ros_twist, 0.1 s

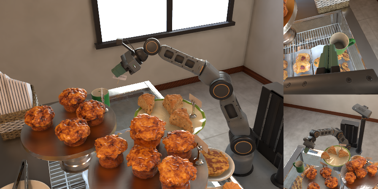R 574 -256 203, 83 -18 -54, -15 -98 9, 0. Camera 824 757 711, -29 -81 -52, -93 36 -4

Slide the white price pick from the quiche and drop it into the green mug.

twist: {linear: {x: 0.035, y: -0.128, z: -0.062}, angular: {x: 0.22, y: -0.18, z: -0.33}}
gripper: {position: 0.000}
